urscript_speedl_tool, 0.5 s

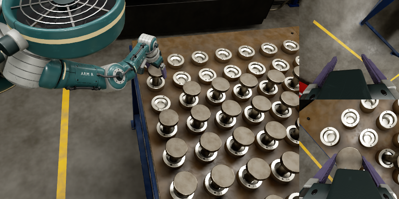R 52 801 747, 20 94 27, 79 0 -61, 76. L -453 788 994, 0 100 0, 81 0 -58, 80. Camera 895, 2 80 59, 100 -3 0

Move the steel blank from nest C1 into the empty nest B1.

speedl(in_tool([-0.013, 0.001, -0.009, 0.00, 0.00, 0.00]), a=5) # right
rq_move(0) # right
speedl(in_tool([0.000, 0.000, 0.000, 0.00, 0.00, 0.00]), a=5) # left
rq_move(0) # left
